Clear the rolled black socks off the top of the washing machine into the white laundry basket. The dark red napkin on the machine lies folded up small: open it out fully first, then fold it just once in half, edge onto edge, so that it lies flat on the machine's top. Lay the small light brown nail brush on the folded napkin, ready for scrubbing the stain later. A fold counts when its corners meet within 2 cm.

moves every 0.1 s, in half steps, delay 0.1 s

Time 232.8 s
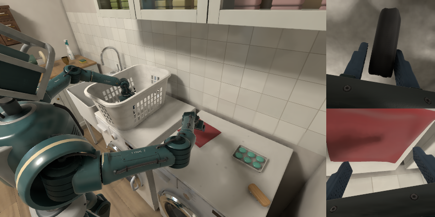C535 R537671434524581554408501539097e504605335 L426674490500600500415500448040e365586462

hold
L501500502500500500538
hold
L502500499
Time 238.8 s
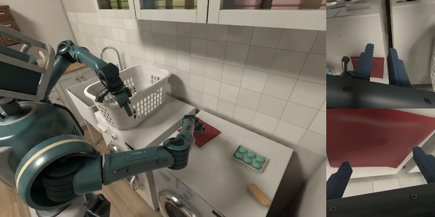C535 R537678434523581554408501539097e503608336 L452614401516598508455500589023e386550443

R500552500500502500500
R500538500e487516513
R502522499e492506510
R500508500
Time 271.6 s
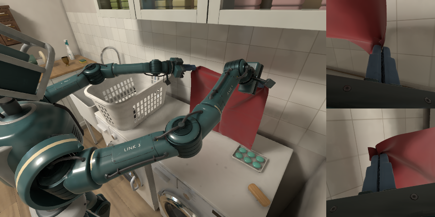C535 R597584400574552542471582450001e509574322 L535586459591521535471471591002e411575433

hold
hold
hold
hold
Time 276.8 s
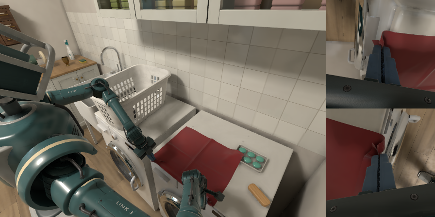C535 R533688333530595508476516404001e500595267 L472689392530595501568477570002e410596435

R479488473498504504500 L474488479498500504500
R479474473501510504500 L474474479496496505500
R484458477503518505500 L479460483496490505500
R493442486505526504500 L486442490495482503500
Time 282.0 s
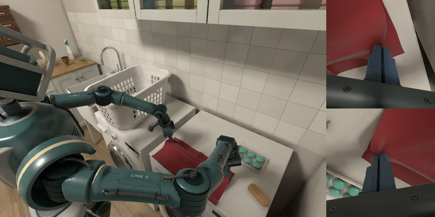C535 R563678361520598507402520499001e510600300 L498679420520598505485498599002e417601425

R511506509509500467500 L507510503507500493500
R511506509510500469500 L507510503507498493500
R511504509510500469500 L508510504506498494500
R512504511510500469500 L509510503504500492500
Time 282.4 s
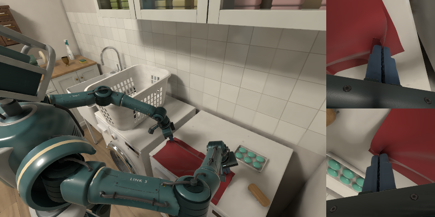C535 R566679364541590514409542500001e510600296 L500681420525596510484494599002e417602425

R512504511509502467500 L508510504506500491500
R511502509510502469500 L507508503506500494500
R508502509509500474500 L507506503504500495500
R508500504507500481500 L504506502504500495500
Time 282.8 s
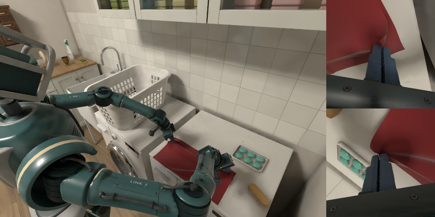C535 R568679366560577520421561505001e509602293 L501683421529595513484491598002e417602425

R505500504502500489500 L501504502
hold
hold
hold
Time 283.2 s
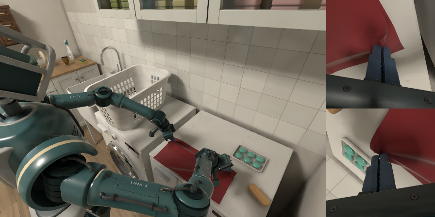C535 R569679367565573521425566506001e509604293 L502684422531594515484490598002e417603425

hold
R492502496 L502502499
R486506493 L502504499
R478510488499500503500 L501506497
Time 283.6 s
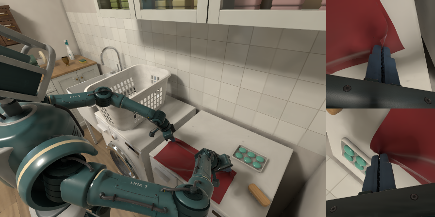C535 R568680366565573521425566505001e509604293 L502684421531594515484490598002e417603424

R471512486 L502506499
R467516484499500506500e498494487 L501508502
R470518484499500506500 L501510502
R472520487497500507500 L502510503
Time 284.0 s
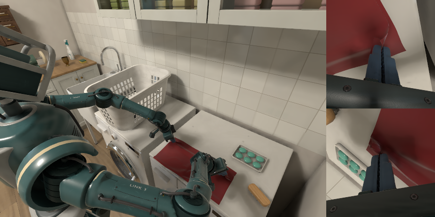C535 R562683363563575521423563505001e508604290 L502686421531594514484490598002e417604423

R475522488497500507500 L502512503
R482520491497500507500 L501510502
R488516493499500506500 L501508502
R493508497
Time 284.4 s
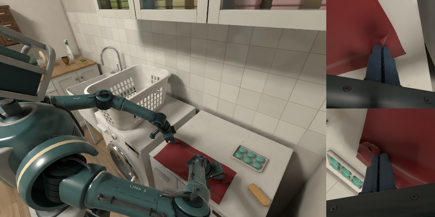C535 R557687361560578520420560504001e508604289 L502688422531594515484490598002e417606422

hold
hold
hold
hold
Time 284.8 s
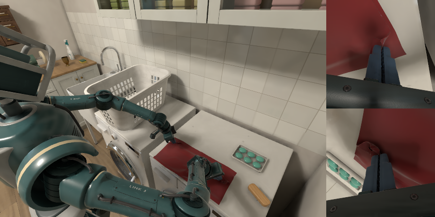C535 R557687361559578520420559504001e508604288 L503688422531594515484490598002e417606422

R508500504
R516502506
R525502512
R532502515
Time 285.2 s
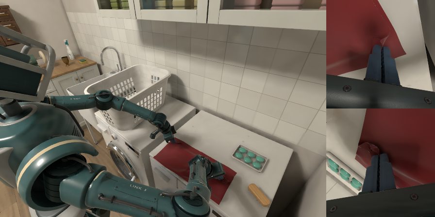C535 R559688361559578519420559504001e508605289 L503688422531594515484490598002e417606422

R532500515498500501500
R531502513499500503500
R528502513499500503500
R524502510499500503500
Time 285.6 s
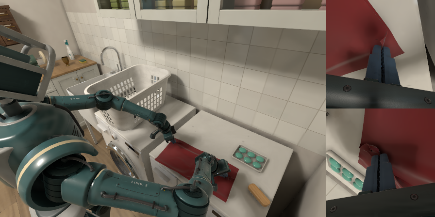C535 R566688365558579519419558504001e509605294 L503688422531594515484490598002e417606422

R518502509499500503500
R516502506499500503500
hold
hold
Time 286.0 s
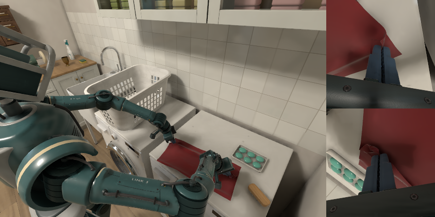C535 R569688366556581519418557504001e509606298 L503688422531594515484490598002e417606422

hold
R502500499496500505500
R503496501495500511500
R506494506494498516500 L503500498
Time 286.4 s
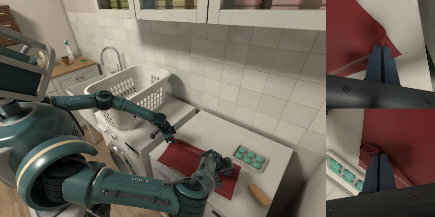C535 R569687366554582518416555503001e509606298 L503688422531594515484490598002e417606422

R511492509491494518500 L505498497
R516494513488488515500 L507498493502500499500
R521500513491486511500 L507500493502500496500
R522504512493488507500 L509502492
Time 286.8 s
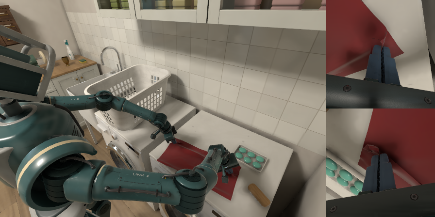C535 R572686368544589514411545494001e510605303 L504688421532594515484490598002e418606421

R524502510493492504500 L508502494501500497500
R518500509495494503500 L508502494
R512500507497496502500 L505500497502500499500
R506502501 L502500496
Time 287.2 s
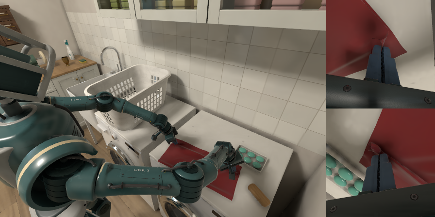C535 R576687370539591513410541487001e509606310 L505688420533593516484489598002e419607419

hold
hold
hold
R503500505
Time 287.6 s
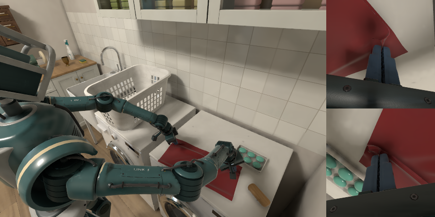C535 R577687370539591513410541487001e509607312 L506688419533593516484489598002e419607418

R507500510501498497500
R511500517501498494500
R513500520501500494500
R512500518502500496500
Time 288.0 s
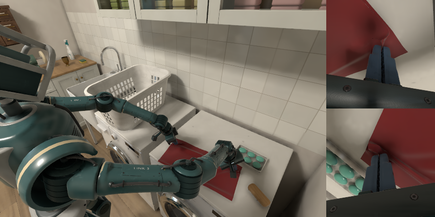C535 R578687372542590514411543486001e509607314 L506688419533593516484489598002e419607418

R509500513502500496500e500498517
R506500506
hold
hold
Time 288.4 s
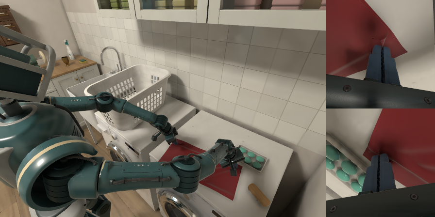C535 R580687375543589514412545487001e509608317 L506688419533593516484489598002e419607418

hold
R500500500500500500521 L500500500500500500515
hold
R500500500
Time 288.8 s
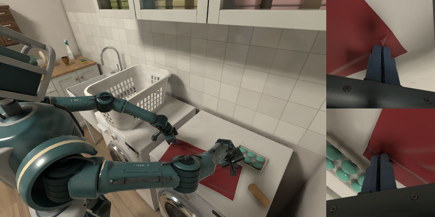C535 R580687375543589514412545487007e509608317 L506688419533593516484489598006e419607419

hold
hold
hold
hold
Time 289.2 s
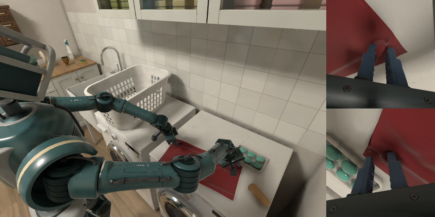C535 R580687375543589514412545487022e509608317 L506688419533593516484489598017e419607419

hold
R500494500 L501490497499498498500
R500486500 L502480492499498496500
R500474500 L505480472499494488500
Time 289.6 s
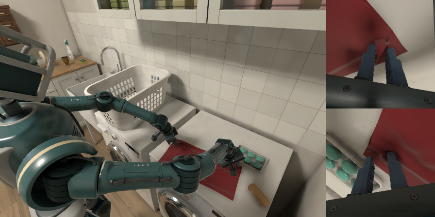C535 R580686375543589514412545487022e509607317 L506687419534593516483489598017e419606419

R500468500 L506488452499490481500
R500470500 L508500444502490477500e498500501
R500478500 L509510453502490477500e496522498
L504520481e493534500
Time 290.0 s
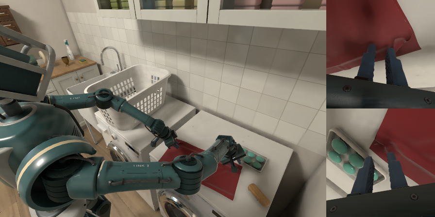C535 R580680375543589515412545487022e510604315 L507685410545587520476491597017e419603421

L497520514497496502500
L492514539494498516500
L491506544490500521500
R500500500 L489502548491502518500
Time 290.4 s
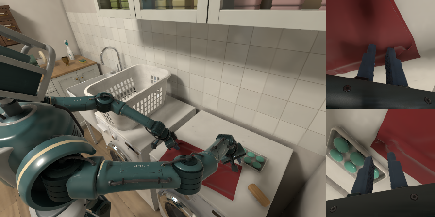C535 R580679375543589514412545487022e510603314 L506689413541589518473493596017e418608420

L489502548493500512500
L489500548497500507500
L491492544499500503497
L493468533499500506500
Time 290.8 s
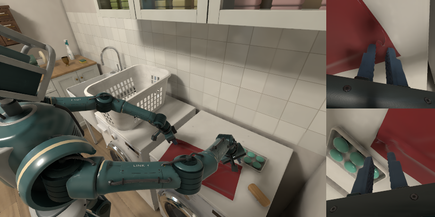C535 R580679375543589514412545487022e510603314 L504689423534593514474495596017e416610422

L496446519498500508500
L498442508497500509500
L499452503497500507500
L500472500
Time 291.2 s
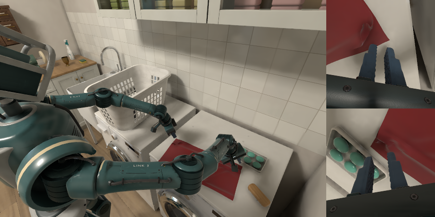C535 R580679375543589514412545487022e510603314 L503679427529595512474495597014e416604425

L500490500498500501503
hold
hold
hold
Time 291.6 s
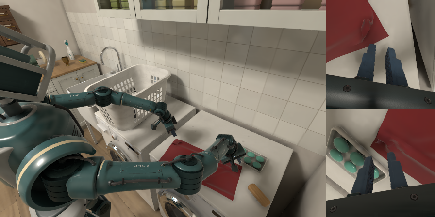C535 R580679375543589514412545487022e510603314 L503676427528595511474496597017e416603426

hold
L502504489502502499500
L504510478501506497500
L508518458498512494500
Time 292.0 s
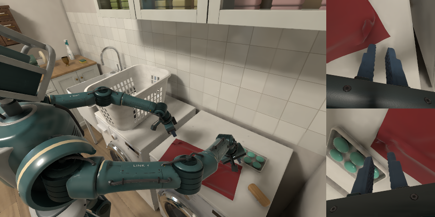C535 R580679375543589514412545487022e510603314 L504677425529595512475496597017e416603425

L510522447497516492500
L510528440497518492500
L511532444497516492500
L508534461498512494500
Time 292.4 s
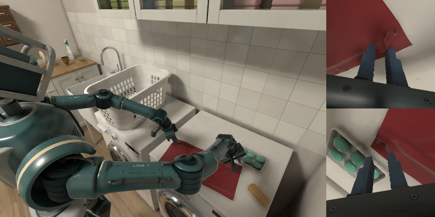C535 R580679375543589514412545487022e510603314 L506682415535594506486498599017e417606424

L504534481
L500528493
L499520496500502500500
hold
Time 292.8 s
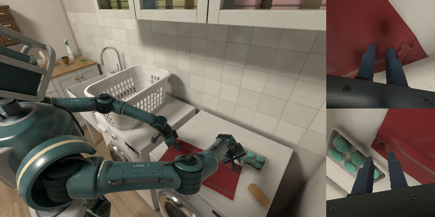C535 R580679375543589514412545487022e510603314 L506688410537593504490499600017e417610420

hold
L501500502
hold
hold
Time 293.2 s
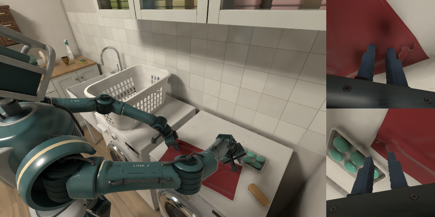C535 R580679375543589514412545487022e510603314 L507689411537593504491499600017e417611419

hold
L500504500
L500506500
L500508500
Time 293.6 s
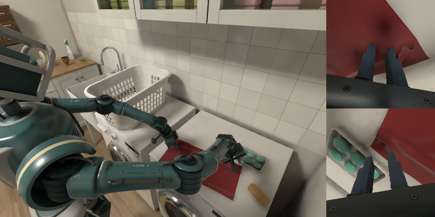C535 R580679375543589514412545487022e510603314 L507690411537593504491499600017e417611419

L500506500
L500506500
L500500500500500500497
hold
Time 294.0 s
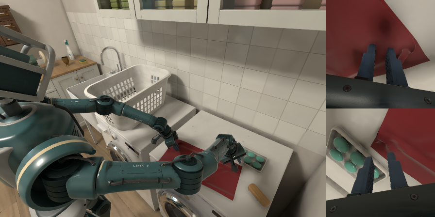C535 R580679375543589514412545487022e510603314 L507690411537593504491499600017e417612419

hold
hold
hold
hold
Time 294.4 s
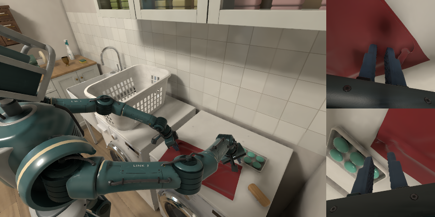C535 R580679375543589514412545487022e510604314 L507690411537593504491499600014e417612419

L500502500500500500503
L500504500
L500506500
L499506498500500500497
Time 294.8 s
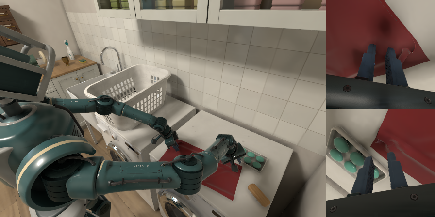C535 R580679375543589514412545487022e510603314 L507690411537593504491499600017e417612419

hold
hold
hold
hold
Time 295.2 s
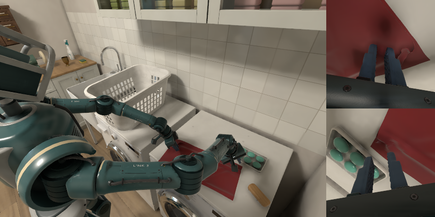C535 R580679375543589514412545487022e510603314 L507690410537593504491499600014e417612419

hold
L501506504500500500506
L500506507500500500512
L498506508
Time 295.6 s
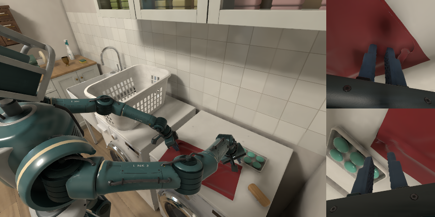C535 R580679375543589514412545487022e510604314 L507690411537593504491499600019e417612419

L497506507500500500509
L498506508
L498506508500500500506
L498506508
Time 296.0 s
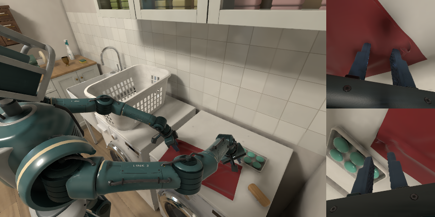C535 R580679375543589514412545487022e510604314 L507690412538592504491499600036e417612420

L497506507499500503506
L497506509
L498506508
hold
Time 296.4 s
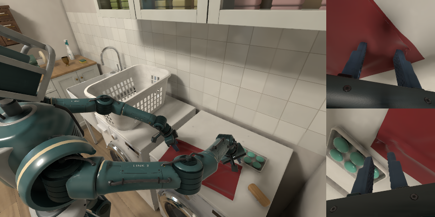C535 R580679375543589514412545487022e510604314 L506690414537593504491500600044e417612420

hold
hold
L499506506500500500507
L498506508500500500513
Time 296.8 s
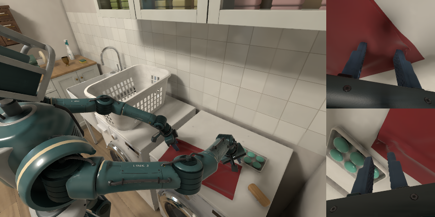C535 R580679375543589514412545487022e510603314 L506690414537593504491500600044e417612420

L498506508
L497506507501500502506
L498506508
L498506508
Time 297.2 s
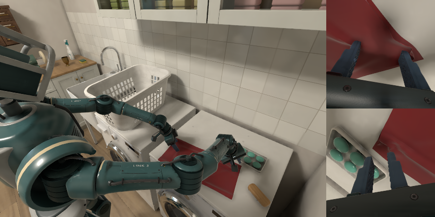C535 R580679375543589514412545487022e510603314 L506690416537593504491499600062e416612421

hold
hold
hold
L499506506500500500507
